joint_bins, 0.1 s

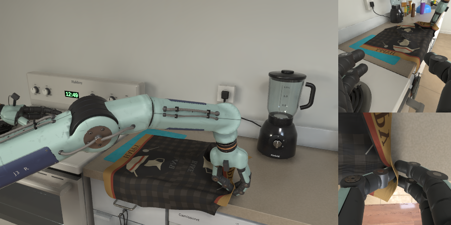R joints 41 49 0 41 -30 69 30, 651 -776 52, 29 -14 -95, -1 -99 14, 0, tips 0 -9 174, 15 9 177, -15 9 176. L joints 39 51 65 125 3 -16 25, 609 -61 189, 51 -82 -27, -85 -52 0, 109, tips 0 67 177, 15 -65 178, -15 -65 179. Torso joints 487. Camera -139 -862 569, 88 35 -32, 38 -93 1

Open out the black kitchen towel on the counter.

128 128 128 128 128 128 128 0 128 128 128 128 128 128 128 128 128 128 128 128 128 128 128 128 183 128 128 128 128 128 128 128 128 128 128
